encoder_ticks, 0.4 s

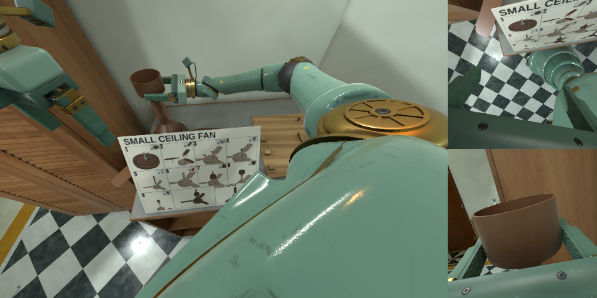R joints 74 55 -90 82 -137 -42 -124, 616 -213 1096, 58 81 11, 81 -58 0, 90. L joints 121 12 -89 92 154 -116 58, 404 -4 1208, 0 0 -100, -89 -46 0, 110. Torso joints 367. Base. Head -46 54. Camera 107 -52 1394, 40 -42 -81, -72 -70 0
2893,2678,1022,2978,492,1569,634,90,3422,2180,1034,3097,3798,723,2706,110,367,0,0,2048,1526,2668

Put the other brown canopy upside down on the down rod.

2816,2638,1039,2912,515,1514,596,80,3422,2180,1034,3097,3798,723,2706,110,367,0,0,2048,1527,2667
